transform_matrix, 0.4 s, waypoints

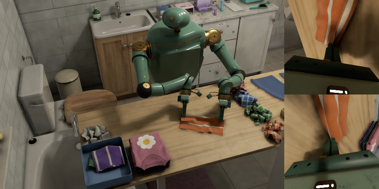R 444 -79 25, 54 -28 -80, 71 -36 60, 3. L 561 108 26, 50 -28 -82, -72 39 -58, 3. Base. Camera 1690 -587 1243, -77 16 -62, 26 96 -7
right matrix: 0.454 0.712 0.536 0.444 0.891 -0.360 -0.276 -0.079 -0.003 0.603 -0.798 0.025; gripper: 0.003
left matrix: -0.480 -0.718 0.504 0.561 -0.877 0.391 -0.278 0.108 0.003 -0.575 -0.818 0.026; gripper: 0.003
base: 0.000 0.000 0.000

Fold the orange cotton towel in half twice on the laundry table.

right matrix: 0.446 0.737 0.509 0.438 0.895 -0.365 -0.255 -0.075 -0.002 0.569 -0.822 0.033; gripper: 0.022
left matrix: -0.480 -0.748 0.458 0.555 -0.877 0.409 -0.251 0.112 0.000 -0.522 -0.853 0.034; gripper: 0.022
